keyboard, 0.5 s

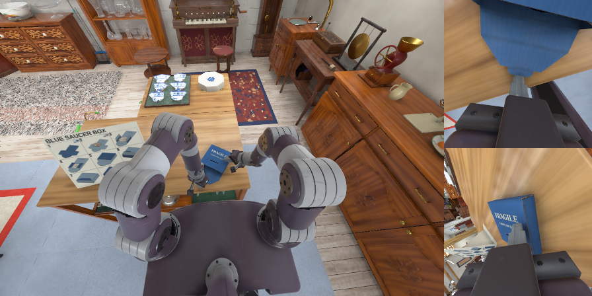R 27 767 434, -62 69 38, 59 73 -36, 0. L -118 799 286, 0 100 -1, 89 0 -45, 0. Base. Camera 815, 0 83 55, 100 0 0

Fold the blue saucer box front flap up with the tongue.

R> a1 f1 s1 L> d3 r5 w6
